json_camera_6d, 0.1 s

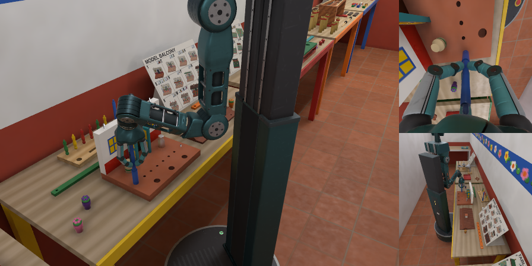R -220 94 1086, 0 85 53, 34 50 -80, 9, tips 0 -12 152, 11 6 152, -12 7 152. Base. Camera 774, 0 -85 -53
{"arm": {"position": [-0.220, 0.094, 1.086], "rotation": [0.942, -0.175, 0.287, 0.336, 0.498, -0.799], "gripper": 0.009, "thumb": [0.000, -0.012, 0.152], "index": [0.011, 0.006, 0.152], "middle": [-0.012, 0.007, 0.152]}, "base": [0.000, 0.000, 0.000]}

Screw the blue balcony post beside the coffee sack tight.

{"arm": {"position": [-0.220, 0.095, 1.086], "rotation": [0.942, -0.175, 0.287, 0.336, 0.498, -0.799], "gripper": 0.014, "thumb": [0.000, -0.014, 0.152], "index": [0.014, 0.008, 0.153], "middle": [-0.014, 0.008, 0.152]}, "base": [0.000, 0.000, 0.000]}
